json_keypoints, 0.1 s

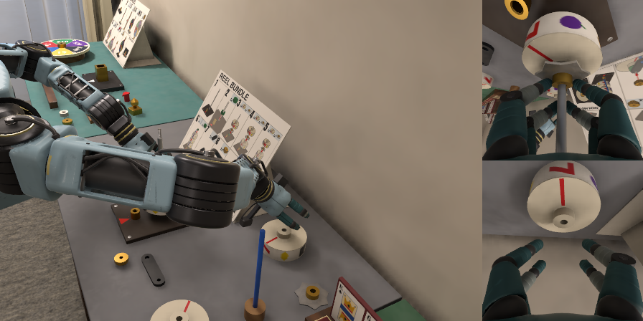R 600 -335 105, 68 -9 -73, 14 99 0, 55, tips 18 -36 131, 19 36 131, -19 35 131, -19 -35 131. L 438 -46 119, 37 -57 -73, 84 55 0, 28, tips 18 22 131, 19 -23 131, -19 -8 127, -19 8 127. Base. Camera -70 -842 768, 59 61 -53, 74 -67 5
{"right": {"points": [518.8, -323.7, 192.8, 595.0, -372.0, 105.2, 605.1, -297.5, 105.2], "thumb": [18.3, -35.6, 131.1], "index": [18.6, 35.8, 130.7], "middle": [-18.6, 35.1, 131.1], "ring": [-18.6, -35.1, 131.0]}, "left": {"points": [393.2, 22.4, 207.7, 457.7, -32.6, 119.4, 417.5, -59.0, 119.6], "thumb": [18.1, 21.7, 130.9], "index": [18.6, -22.6, 130.8], "middle": [-18.6, -8.4, 126.6], "ring": [-18.6, 7.6, 126.6]}, "base": [0.0, 0.0, 0.000]}

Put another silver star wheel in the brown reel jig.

{"right": {"points": [519.0, -323.7, 192.8, 595.1, -372.1, 105.2, 605.2, -297.5, 105.2], "thumb": [18.6, -35.8, 131.1], "index": [18.6, 35.6, 130.7], "middle": [-18.6, 34.7, 131.2], "ring": [-18.6, -34.5, 130.9]}, "left": {"points": [393.1, 22.2, 207.4, 469.7, -25.0, 119.2, 405.6, -67.1, 119.4], "thumb": [18.1, 39.7, 130.9], "index": [18.6, -42.6, 130.9], "middle": [-18.6, -33.3, 130.6], "ring": [-18.6, 32.6, 130.6]}, "base": [0.0, -0.1, 0.000]}
